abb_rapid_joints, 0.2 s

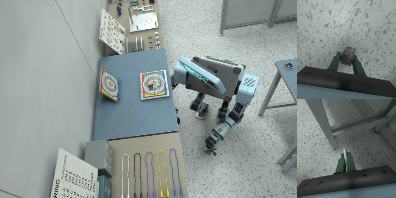R joints 56 35 -44 108 -2 -60 35, 580 -210 283, 67 2 -74, 27 -94 21, 5. L joints 47 -2 -22 79 -3 -80 57, 450 112 122, 0 1 -100, 56 -83 0, 36. Torso joints 16. Base. Camera 1292 279 2158, -45 -38 -80, -47 87 -15
T_ROB_R: MoveAbsJ [56.4,35.2,-44.5,108.2,-1.7,-60.4,35.2], vmax, fine, tool0;
T_ROB_R: g_MoveTo 5.5;
T_ROB_L: MoveAbsJ [46.9,-2.3,-22.5,79.3,-2.8,-79.6,57.0], vmax, fine, tool0;
T_ROB_L: g_MoveTo 35.9;
Set_torso [16.0];
Set_base [0.0,0.0,0.0];

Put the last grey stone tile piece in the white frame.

T_ROB_R: MoveAbsJ [56.3,35.2,-44.4,108.5,-1.8,-60.6,35.2], vmax, fine, tool0;
T_ROB_R: g_MoveTo 0.0;
T_ROB_L: MoveAbsJ [46.7,-2.3,-22.5,79.6,-2.8,-79.6,57.0], vmax, fine, tool0;
T_ROB_L: g_MoveTo 26.4;
Set_base [-15.1,0.5,1.6];
